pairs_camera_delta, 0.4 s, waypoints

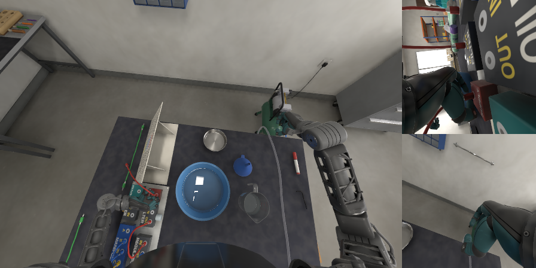R 348 -31 619, -16 32 93, 24 -90 35, 12, tips 17 28 107, 17 66 107, 7 44 74, -10 41 66. L -239 326 728, 60 -36 71, -71 -66 26, 12, tips 18 -28 107, 17 -66 108, 7 -44 74, -10 -40 68. Base. Head 0 69. Camera 855, 0 -36 -93

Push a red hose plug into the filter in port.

R: position x=+0 y=+0 z=+0 grip=-1 thumb thumb_x=+0 thumb_y=+0 thumb_z=+0 index index_x=+0 index_y=+0 index_z=+0 middle middle_x=+0 middle_y=+0 middle_z=+0 ring ring_x=+0 ring_y=+0 ring_z=-1 | L: position x=-38 y=+15 z=-42 rotation rx=+0.0 ry=-0.1 rz=+0.0 grip=-1 thumb thumb_x=+0 thumb_y=+0 thumb_z=+0 index index_x=+0 index_y=+0 index_z=+0 middle middle_x=+0 middle_y=+0 middle_z=+0 ring ring_x=+0 ring_y=+0 ring_z=-1 | base forward=+0 left=+0 turn_left=+0.0
